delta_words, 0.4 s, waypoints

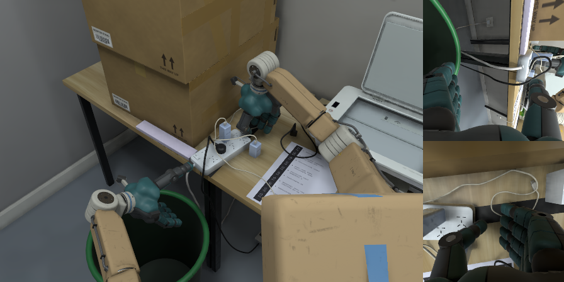R 140 842 950, -3 99 13, 70 -7 71, 28, tips 0 -28 180, 43 26 183, 14 26 183, -14 26 183, -43 26 183. L -119 907 709, 66 49 57, 36 -87 33, 156, tips 0 97 180, 43 -93 183, 14 -93 183, -14 -93 183, -43 -93 183. Camera 1632, -1 69 72, 100 1 0

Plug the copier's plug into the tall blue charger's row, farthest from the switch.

R left 13 down 1 near 12 tipaway 0 open 3t500497501i500500500m500500500r500500500l500500500 L down 1 away 7 tipaway 0
